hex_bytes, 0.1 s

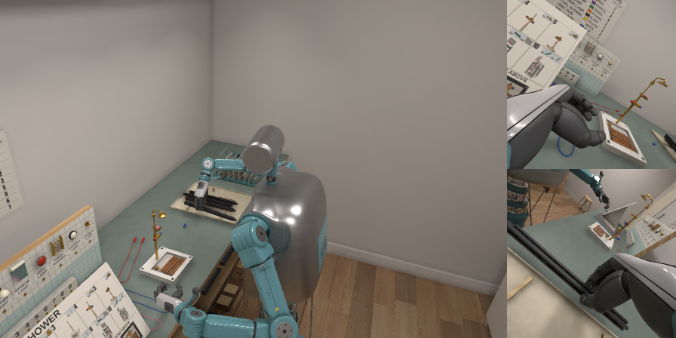R -206 1059 1604, 0 100 0, -35 0 -94, 10, tips 16 33 124, 21 59 125, 5 59 125. L -242 1015 1005, -4 26 96, 100 0 4, 31, tips 15 -23 125, 21 -70 125, 4 -70 125. Base. Camera 1125, 3 46 89, 100 -6 0

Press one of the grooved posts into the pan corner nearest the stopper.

800800800800800800FFF800800800800800800800800800800800800800800800AD080080080080080080080080080076987D801
